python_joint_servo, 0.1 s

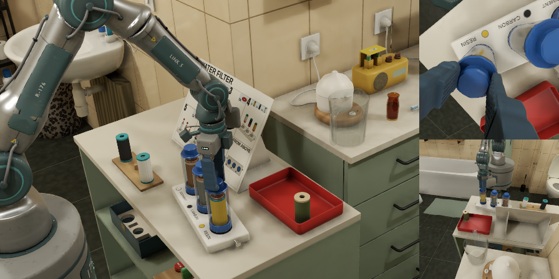R joints -17 33 111 1 36 45, 515 148 962, -1 0 -100, 48 88 0, 37. Torso joints 245. Base. Camera 394 -1164 1838, 7 86 -50, 99 -14 -10
arm.servo_j([-0.291, 0.569, 1.942, 0.011, 0.633, 0.781])
arm.gripper.move(0.037)
torso.move(0.245)
base.move(0.000, 0.000, 0.000)

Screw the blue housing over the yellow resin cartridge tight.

arm.servo_j([-0.274, 0.575, 1.931, 0.001, 0.631, 1.323])
arm.gripper.move(0.027)
